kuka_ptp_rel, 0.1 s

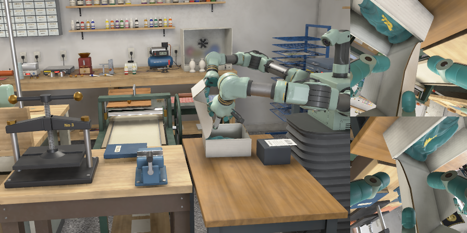R joints 116 51 -109 82 -61 76 79, 575 -211 193, 18 68 -72, -28 73 62, 50, tips 0 -33 147, 28 16 147, -29 17 147. L joints 111 39 -106 65 -61 87 62, 609 177 193, 7 -70 -72, 39 68 -62, 50, tips 0 33 146, 28 -16 147, -29 -16 146. Torso joints 262. Base. Camera 872 1628 622, -6 -96 -27, -100 7 -3

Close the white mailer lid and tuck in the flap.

R: PTP_REL {A1 -1.24, A2 -0.28, A3 0.97, A4 -1.75, A5 1.24, A6 0.74, A7 -2.78}
R: GRIP(50.3)
L: PTP_REL {A1 -1.34, A2 -0.13, A3 1.03, A4 -1.84, A5 1.15, A6 0.81, A7 -2.88}
L: GRIP(50.0)
